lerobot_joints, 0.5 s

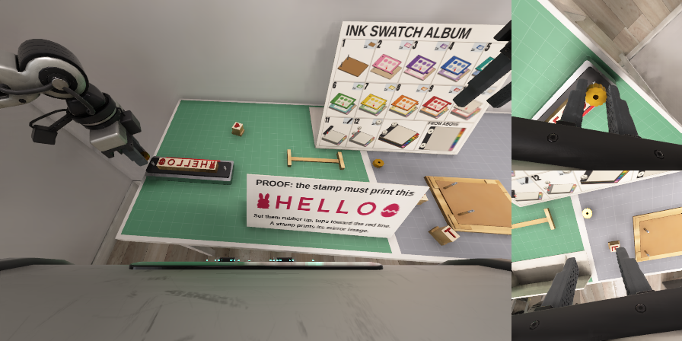R joints 100 78 -74 111 -78 113 -143, 355 -372 241, 0 0 -100, -3 -100 0, 47. L joints 104 71 -112 123 -91 80 -12, 357 287 75, 0 0 -100, 90 44 0, 24. Torso joints 421. Base. Head 0 59. Camera 108 0 419, 52 0 -86, 0 -100 0
{"right_j1.pos": 99.8, "right_j2.pos": 78.1, "right_j3.pos": -74.2, "right_j4.pos": 110.8, "right_j5.pos": -78.2, "right_j6.pos": 112.7, "right_j7.pos": -143.1, "right_grip.pos": 43, "left_j1.pos": 103.7, "left_j2.pos": 70.7, "left_j3.pos": -112.2, "left_j4.pos": 123.0, "left_j5.pos": -91.3, "left_j6.pos": 79.7, "left_j7.pos": -12.4, "left_grip.pos": 22, "t1.pos": 421.5, "forward.pos": 0.0, "left.pos": 0.0, "turn_left.pos": 0.0, "pan.pos": 0.1, "tilt.pos": 58.9}

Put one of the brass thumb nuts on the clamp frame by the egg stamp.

{"right_j1.pos": 99.8, "right_j2.pos": 78.1, "right_j3.pos": -74.2, "right_j4.pos": 110.8, "right_j5.pos": -78.2, "right_j6.pos": 112.7, "right_j7.pos": -143.1, "right_grip.pos": 43, "left_j1.pos": 101.8, "left_j2.pos": 69.4, "left_j3.pos": -112.8, "left_j4.pos": 122.4, "left_j5.pos": -92.8, "left_j6.pos": 77.8, "left_j7.pos": -11.5, "left_grip.pos": 16, "t1.pos": 421.5, "forward.pos": -0.2, "left.pos": 0.0, "turn_left.pos": 0.0, "pan.pos": 0.1, "tilt.pos": 58.9}
